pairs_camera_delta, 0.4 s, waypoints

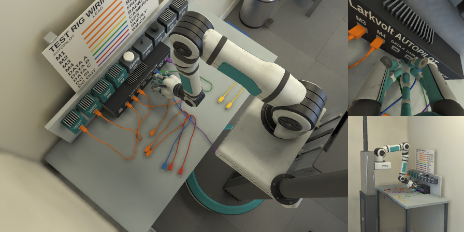R -78 -162 1322, -64 -33 70, 74 -52 43, 22, tips 0 -20 147, 18 -5 147, 11 15 147, -12 16 147, -17 -6 147. Base. Camera 2126, 2 -29 -96

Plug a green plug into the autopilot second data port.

position x=+3 y=+1 z=-3 grip=-16 thumb thumb_x=+0 thumb_y=+5 thumb_z=-3 index index_x=-6 index_y=+2 index_z=-3 middle middle_x=-4 middle_y=-6 middle_z=-4 ring ring_x=+5 ring_y=-6 ring_z=-4 little little_x=+6 little_y=+2 little_z=-4 | base forward=+0 left=+0 turn_left=+0.0
